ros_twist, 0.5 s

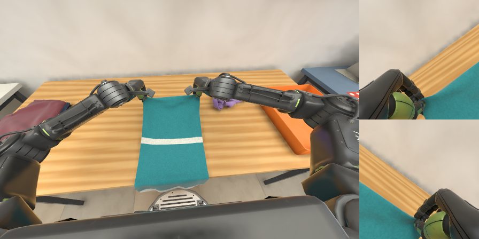R 544 -124 141, 29 11 -95, 95 8 30, 0, tips 14 46 121, 18 60 126, 4 56 125, -12 50 122, -28 53 109. L 545 120 143, 30 -10 -95, -95 8 -31, 0, tips 16 -45 122, 17 -58 126, 4 -53 124, -13 -50 121, -28 -52 109. Base. Head -5 52. Camera 98 -7 527, 61 -5 -79, -9 -100 0

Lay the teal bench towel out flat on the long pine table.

right_twist: {linear: {x: 0.031, y: 0.000, z: -0.031}, angular: {x: -0.01, y: 0.05, z: 0.00}}
right_gripper: {position: 0.000}
right_thumb: {thumb_x: 0.000, thumb_y: 0.000, thumb_z: 0.000}
right_index: {index_x: 0.000, index_y: 0.000, index_z: 0.000}
right_middle: {middle_x: 0.000, middle_y: 0.000, middle_z: 0.000}
right_ring: {ring_x: 0.000, ring_y: 0.000, ring_z: 0.000}
right_little: {little_x: 0.000, little_y: 0.000, little_z: 0.000}
left_twist: {linear: {x: 0.031, y: 0.000, z: -0.032}, angular: {x: 0.00, y: 0.05, z: 0.00}}
left_gripper: {position: 0.000}
left_thumb: {thumb_x: 0.000, thumb_y: 0.000, thumb_z: 0.000}
left_index: {index_x: 0.000, index_y: 0.000, index_z: 0.000}
left_middle: {middle_x: 0.000, middle_y: 0.000, middle_z: 0.000}
left_ring: {ring_x: 0.000, ring_y: 0.000, ring_z: 0.000}
left_little: {little_x: 0.000, little_y: 0.000, little_z: 0.000}
cmd_vel: {linear: {x: 0.000, y: 0.000}, angular: {z: 0.000}}
head: {pan: 0.00, tilt: 0.00}
